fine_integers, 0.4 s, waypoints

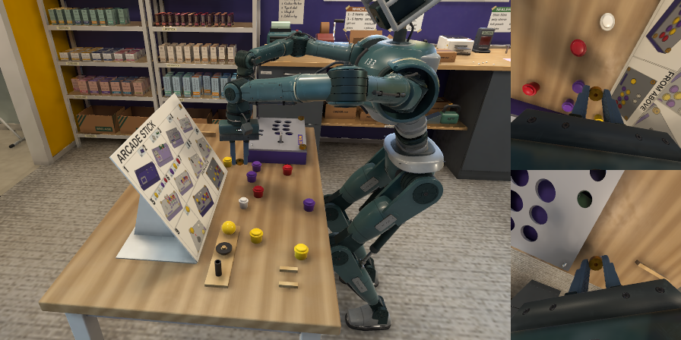R 541 -70 93, 1 1 -100, 72 69 1, 24. L 513 316 90, 0 0 -100, 99 17 0, 24. Base. Camera 378 1232 572, 8 -87 -49, -100 -10 0
54090,-6994,9285,12255,28890,118,2379,51260,31621,9013,-20291,-23977,-20,2386,0,0,0

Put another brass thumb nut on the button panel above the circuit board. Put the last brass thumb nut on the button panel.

50043,-11225,10361,5349,30916,24,35,50168,22994,10186,-12935,-28627,94,33,9,9,1
